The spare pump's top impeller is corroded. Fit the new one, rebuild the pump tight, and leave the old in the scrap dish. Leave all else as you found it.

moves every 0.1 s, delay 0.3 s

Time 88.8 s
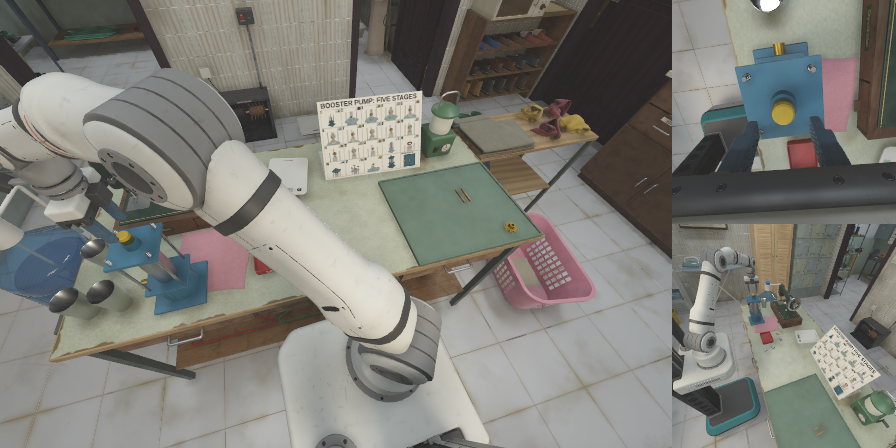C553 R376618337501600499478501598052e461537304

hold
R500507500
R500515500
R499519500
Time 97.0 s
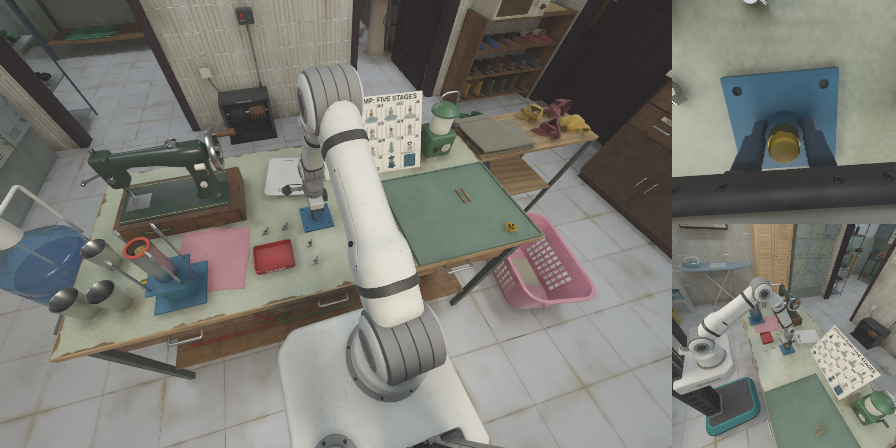C553 R477695406500600499474501597036e495557359

hold
hold
hold
hold
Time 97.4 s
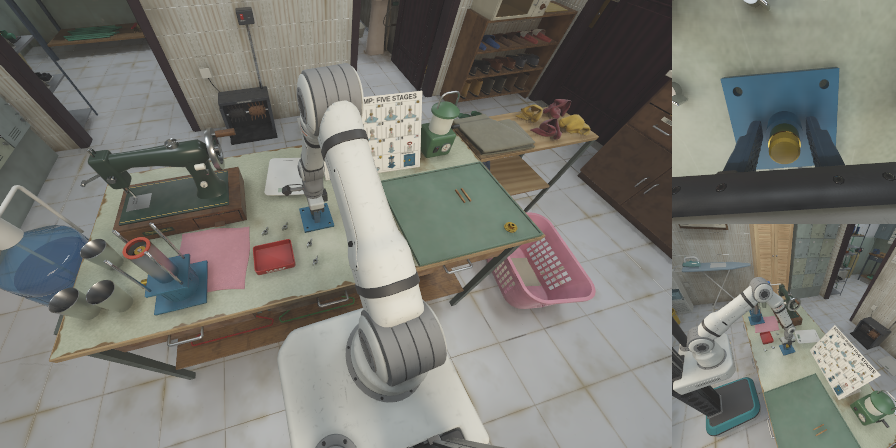C553 R477695406500600499474501597052e495557359

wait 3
R500500500
hold
hold
R500491500
R500481500
R500472500
R500468500500500500523
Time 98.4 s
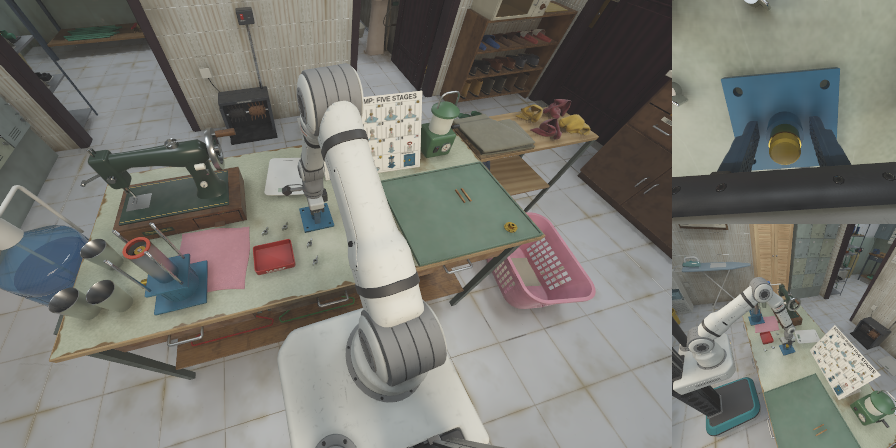C553 R477695406500600499474501597052e495557359

R497466499
R493467495
R483468488
R473470482
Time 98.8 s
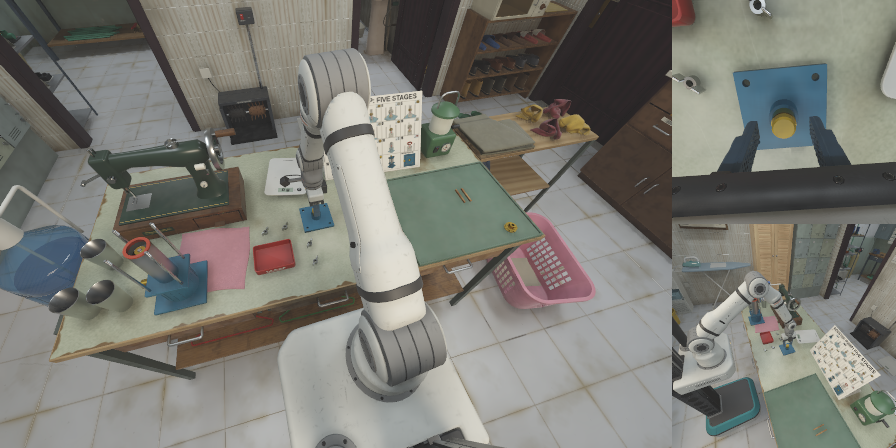C553 R477683406500600500474500597052e497550354

R465471476
R461471473
R459471471
R459472471
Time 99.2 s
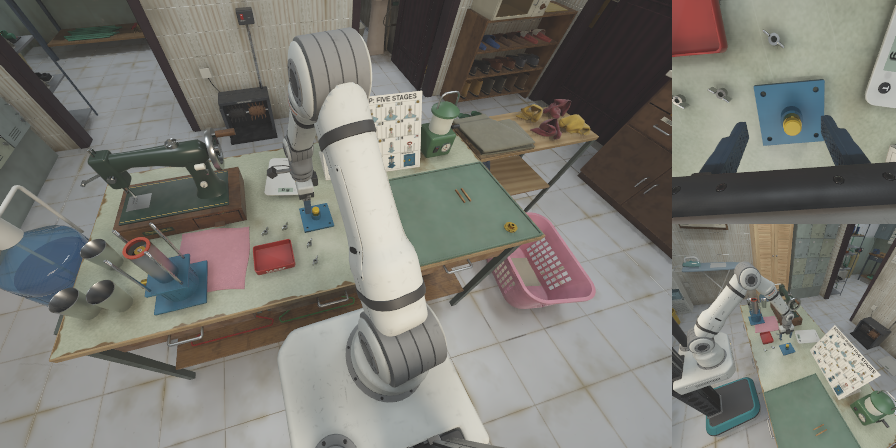C553 R468670400500600500474500597075e495541346

R458472472
R458472472499500500500
R459473472
R459475472
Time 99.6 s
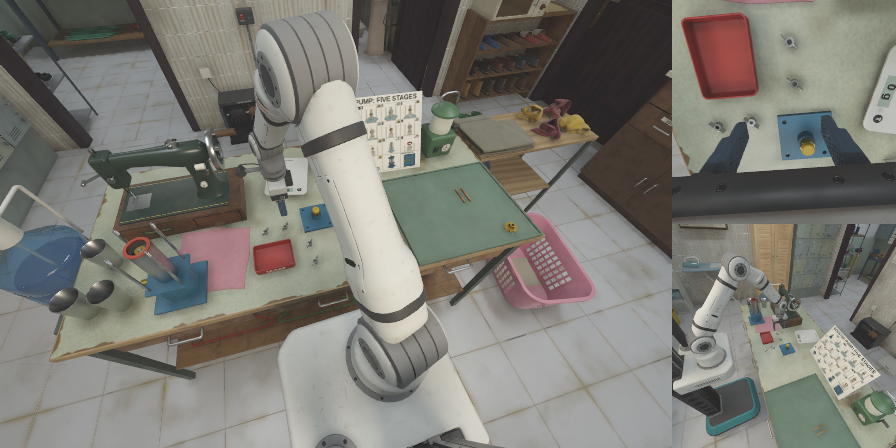C553 R451658388501600500474500597075e490534334

R459475472
R458474472
R458475472
R457475472
